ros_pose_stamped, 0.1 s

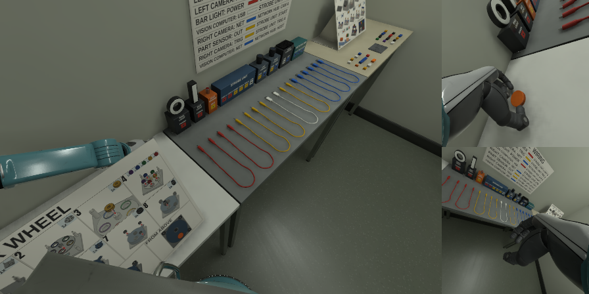R 468 -438 343, 0 0 -100, 92 39 0, 34, tips 15 22 125, 24 72 125, 6 71 125. L 472 365 5, 0 0 -100, -99 -16 0, 29, tips 16 -16 107, 16 -77 107, 6 -44 74. Base. Head 10 52. Camera 121 14 620, 60 11 -79, 18 -98 0
right_pose: {position: {x: 0.4676, y: -0.4383, z: 0.3432}, orientation: {x: -0.554, y: -0.833, z: -0.002, w: 0.000}}
right_gripper: {position: 0.0345}
right_thumb: {thumb_x: 0.0152, thumb_y: 0.0220, thumb_z: 0.1246}
right_index: {index_x: 0.0242, index_y: 0.0717, index_z: 0.1255}
right_middle: {middle_x: 0.0061, middle_y: 0.0712, middle_z: 0.1252}
left_pose: {position: {x: 0.4723, y: 0.3646, z: 0.0055}, orientation: {x: -0.762, y: 0.647, z: 0.002, w: 0.001}}
left_gripper: {position: 0.0291}
left_thumb: {thumb_x: 0.0162, thumb_y: -0.0164, thumb_z: 0.1068}
left_index: {index_x: 0.0160, index_y: -0.0772, index_z: 0.1073}
left_middle: {middle_x: 0.0061, middle_y: -0.0438, middle_z: 0.0742}
base: {forward: 0.0000, left: 0.0000, turn_left: 0.000}
head: {pan: 0.181, tilt: 0.909}

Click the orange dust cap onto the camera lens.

right_pose: {position: {x: 0.4675, y: -0.4383, z: 0.3431}, orientation: {x: -0.554, y: -0.833, z: -0.002, w: 0.000}}
right_thumb: {thumb_x: 0.0154, thumb_y: 0.0221, thumb_z: 0.1243}
right_index: {index_x: 0.0238, index_y: 0.0716, index_z: 0.1252}
right_middle: {middle_x: 0.0062, middle_y: 0.0710, middle_z: 0.1252}
left_pose: {position: {x: 0.4725, y: 0.3641, z: 0.0024}, orientation: {x: -0.762, y: 0.647, z: 0.001, w: 0.002}}
left_thumb: {thumb_x: 0.0160, thumb_y: -0.0165, thumb_z: 0.1065}
left_index: {index_x: 0.0160, index_y: -0.0773, index_z: 0.1073}
left_middle: {middle_x: 0.0061, middle_y: -0.0438, middle_z: 0.0746}
